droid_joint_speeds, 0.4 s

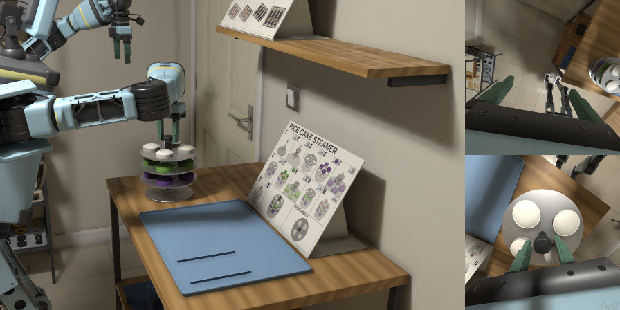R joints 114 26 -92 91 -82 91 -150, 495 -103 199, 0 0 -100, -59 81 0, 44. L joints 134 45 -88 81 -72 115 -139, 481 309 403, 0 0 -100, 0 -100 0, 110. Torso joints 485. Base. Camera -163 -1718 725, 46 83 -32, 88 -48 2

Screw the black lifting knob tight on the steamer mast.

[-0.01, 0.00, 0.00, 0.00, -0.01, -0.01, 0.00, 0.60, 0.00, 0.00, 0.00, 0.00, 0.00, 0.00, 0.00, 0.00, 0.000, 0.000, 0.000, 0.000]
